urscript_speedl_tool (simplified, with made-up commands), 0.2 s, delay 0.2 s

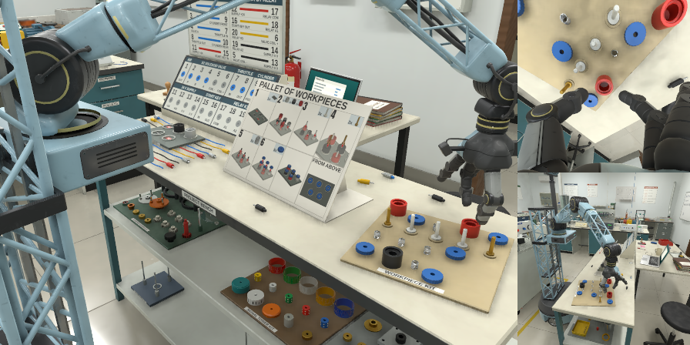R 475 483 895, -1 100 0, 0 0 100, 54, tips 0 -40 176, 30 124 157, 0 37 178, -30 124 157. Base. Camera 566, 0 41 91, 100 1 0

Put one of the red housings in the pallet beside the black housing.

speedl(in_tool([0.000, 0.000, 0.000, 0.00, 0.00, 0.00]), a=5)
rq_move(165)
set_thumb([0.000, 0.000, 0.000])
set_index([0.000, 0.000, 0.000])
set_middle([0.000, 0.000, 0.000])
set_ring([0.000, 0.000, 0.000])
set_base([0.000, 0.000, 0.00])
